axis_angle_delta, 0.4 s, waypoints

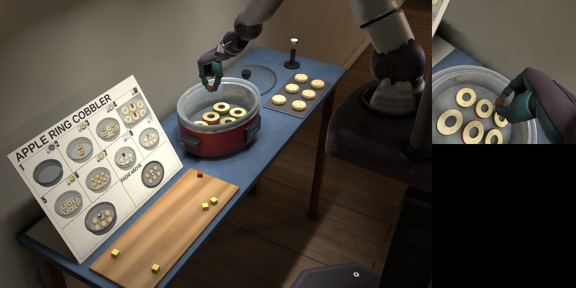R 576 0 174, 0 0 -100, 100 5 0, 3, tips 15 34 125, 16 60 126, 6 45 65, -10 42 58, -21 41 52. Base. Camera -172 1027 890, 47 -66 -59, -82 -57 -2

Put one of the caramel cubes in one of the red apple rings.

position: 0.6 -0.9 -8.0; rotation: 0.13 -0.73 -0.67 0.3; gripper: 0.0; thumb: 0.1 0.9 -0.2; index: 0.1 -0.9 -0.3; middle: 0.0 0.0 0.0; ring: 0.0 0.0 0.0; little: 0.0 0.0 0.0
base: 0.0 0.0 0.0
